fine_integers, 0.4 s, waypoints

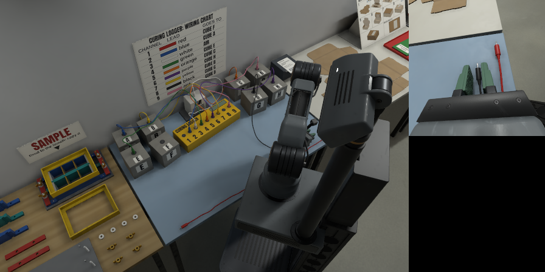R -23 -382 30, -48 -72 -50, -83 55 0, 20. Base. Camera 79 667 1242, 24 -57 -78, -94 -34 -4
-2310,-38154,2973,10197,-18956,5831,1989,0,0,0

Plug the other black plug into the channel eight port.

-2284,-38113,2376,10197,-18961,5834,1989,24,-3,-3
